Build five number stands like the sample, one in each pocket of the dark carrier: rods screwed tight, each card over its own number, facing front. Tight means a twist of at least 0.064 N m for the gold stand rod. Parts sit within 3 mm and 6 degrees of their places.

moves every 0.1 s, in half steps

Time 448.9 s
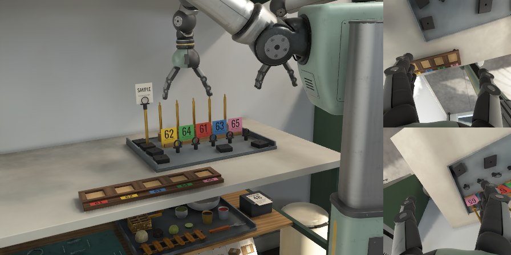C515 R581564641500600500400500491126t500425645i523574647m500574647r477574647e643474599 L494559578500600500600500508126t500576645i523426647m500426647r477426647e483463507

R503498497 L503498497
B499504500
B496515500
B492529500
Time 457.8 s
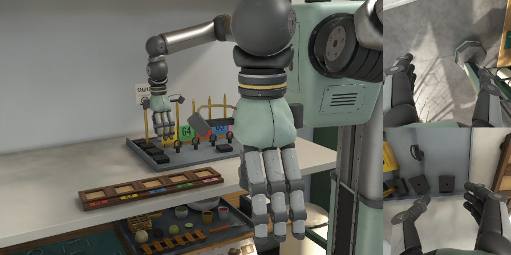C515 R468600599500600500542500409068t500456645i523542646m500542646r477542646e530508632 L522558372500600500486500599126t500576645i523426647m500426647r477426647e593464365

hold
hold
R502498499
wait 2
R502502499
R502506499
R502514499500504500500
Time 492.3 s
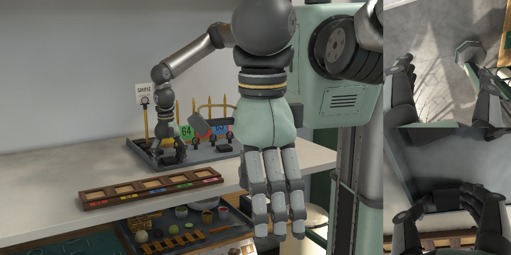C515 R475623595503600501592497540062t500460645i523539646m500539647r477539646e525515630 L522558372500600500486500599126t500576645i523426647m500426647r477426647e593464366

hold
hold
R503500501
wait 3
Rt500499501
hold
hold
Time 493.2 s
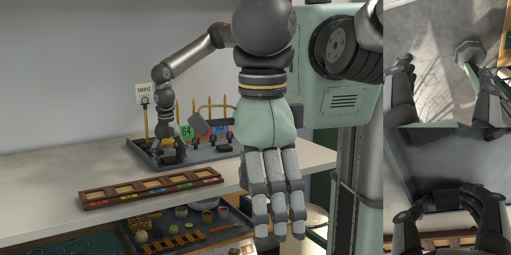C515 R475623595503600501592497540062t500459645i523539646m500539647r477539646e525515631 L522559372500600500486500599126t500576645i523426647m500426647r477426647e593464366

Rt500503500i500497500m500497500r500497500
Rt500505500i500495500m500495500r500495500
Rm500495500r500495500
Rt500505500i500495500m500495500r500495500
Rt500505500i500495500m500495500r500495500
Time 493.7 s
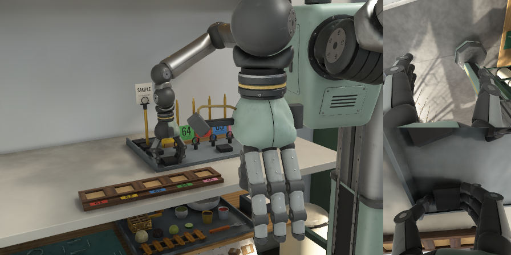C515 R475623595502600501592497540055t500462645i523534646m500534647r477534647e525515631 L522559372500600500486500599126t500576645i523426647m500426647r477426647e593464366

Rt500505500m500495500
Rt500505500i500501500r500501500
Rt500502499i500499500m500499499r500499500
Rt500506499i500498500m500498500r500497500
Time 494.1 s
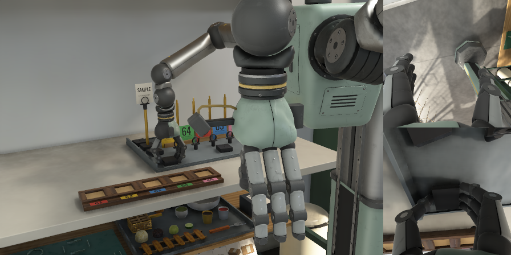C515 R475623595503600501592497540050t500464645i523532646m500532647r477532647e526515631 L522559372500600500486500599126t500576645i523426647m500426647r477426647e593464366

Rt500508498i500496499m500496499r500496499
hold
Ri500496499m500495499r500496499
Rt500508499i500496500
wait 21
R503498501
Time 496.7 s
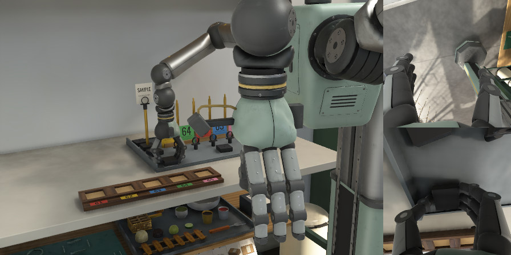C515 R475623595503600501592497540048t500465645i523531647m500531647r477531646e525515631 L522559372500600500486500599126t500576645i523426647m500426647r477426647e593464366

R503496501
R502492499
R502488499
R502488499
R501490497
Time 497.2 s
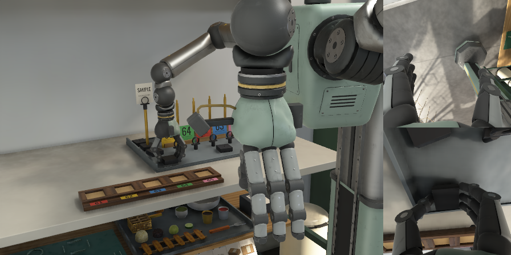C515 R475622595503600501592497540048t500465645i523531647m500531647r477531646e526515631 L522558372500600500486500599126t500576645i523426647m500426647r477426647e593464366

hold
R500494500
hold
R502496499
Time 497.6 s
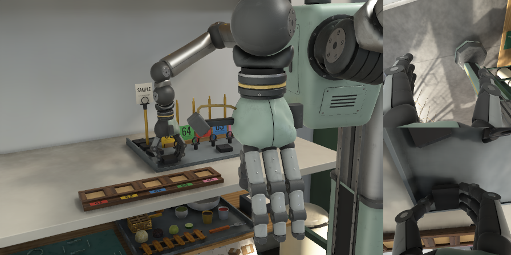C515 R475621595503600501592497540048t500465645i523531647m500531647r477531646e526515631 L522558372500600500486500599126t500576645i523426647m500426647r477426647e593464366

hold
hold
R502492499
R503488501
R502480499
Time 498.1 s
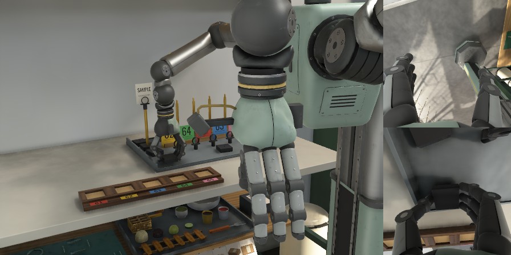C515 R475620595503600501592497540048t500465645i523531647m500531647r477531646e526515631 L522558372500600500486500599126t500576645i523426647m500426647r477426647e593464366

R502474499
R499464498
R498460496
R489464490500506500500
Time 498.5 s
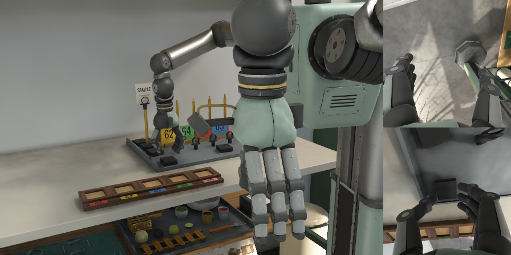C515 R474613594503600501592497539039t500471644i523528646m500528646r477528646e528514632 L522558372500600500486500599126t500576645i523426647m500426647r477426647e593464366

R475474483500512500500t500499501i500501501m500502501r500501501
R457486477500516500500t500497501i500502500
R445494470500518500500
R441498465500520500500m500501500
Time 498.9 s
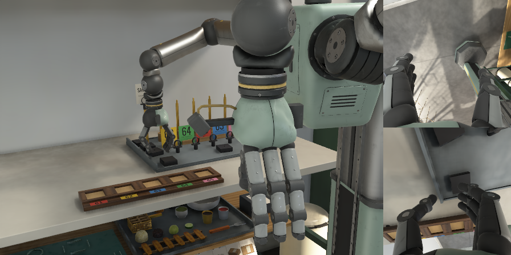C515 R464610589503600500596497528043t500469645i523530646m500530647r477530647e519511627 L522559372500600500486500599126t500576645i523426647m500426647r477426647e593464366

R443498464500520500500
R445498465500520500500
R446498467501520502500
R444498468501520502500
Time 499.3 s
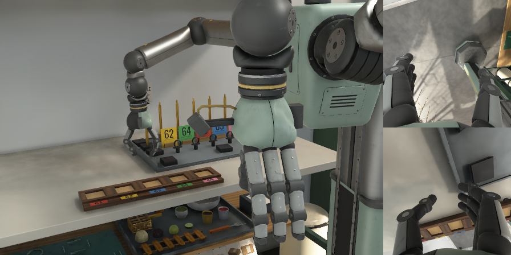C515 R451610581503600500599497513043t500469645i523530646m500530647r477530647e507510619 L522559372500600500486500599126t500576645i523426647m500426647r477426647e593464366

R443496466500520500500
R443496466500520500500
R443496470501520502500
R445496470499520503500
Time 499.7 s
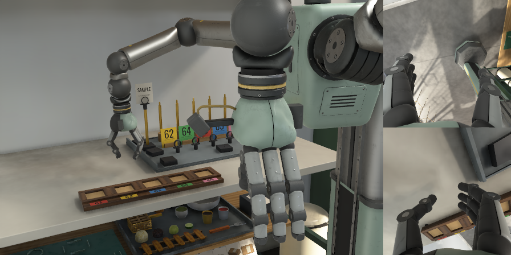C515 R438610574503600500600497497043t500469645i523530646m500530647r477530647e496510609 L522559372500600500486500599126t500576645i523426647m500426647r477426647e593464366

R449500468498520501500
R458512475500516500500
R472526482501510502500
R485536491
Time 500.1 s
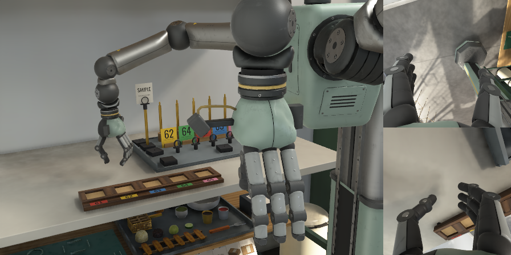C515 R430614569503600499599497487043t500469645i523530646m500530647r477530647e489512600 L522559372500600500486500599126t500576645i523426647m500426647r477426647e594464366

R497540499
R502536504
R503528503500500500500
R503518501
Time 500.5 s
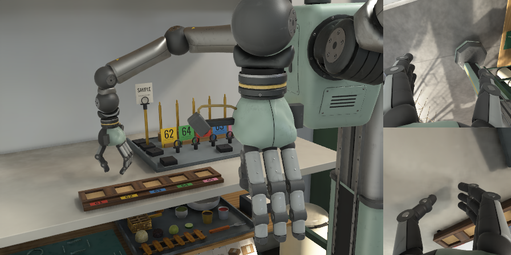C515 R430621569503600500599497487043t500469645i523530646m500530647r477530647e488517598 L522558372500600500486500599126t500576645i523426647m500426647r477426647e594464366

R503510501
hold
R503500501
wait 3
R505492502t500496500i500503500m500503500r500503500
